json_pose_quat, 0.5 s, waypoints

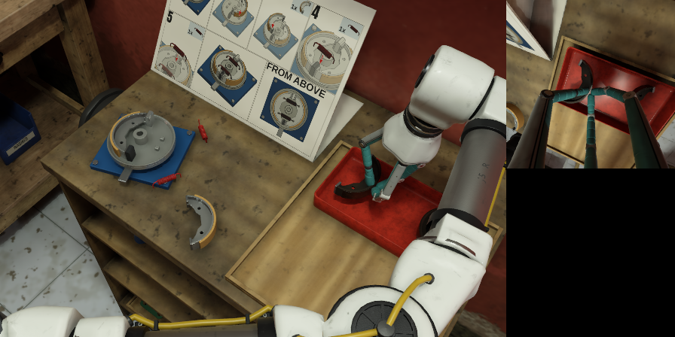R 623 -453 67, 6 18 -98, -30 -93 -18, 3, tips 0 -11 200, 5 4 199, -5 4 198. Base. Camera 43 -523 858, 52 28 -81, 47 -88 0
{"arm": {"position": [0.623, -0.453, 0.067], "rotation": [0.091, -0.983, 0.156, -0.015], "gripper": 0.003, "thumb": [0.000, -0.011, 0.200], "index": [0.005, 0.004, 0.199], "middle": [-0.005, 0.004, 0.198]}, "base": [0.000, 0.000, 0.000]}

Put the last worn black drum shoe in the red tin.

{"arm": {"position": [0.624, -0.454, 0.033], "rotation": [0.095, -0.983, 0.156, -0.014], "gripper": 0.000, "thumb": [0.000, 0.004, 0.194], "index": [0.002, -0.007, 0.196], "middle": [-0.002, -0.006, 0.195]}}
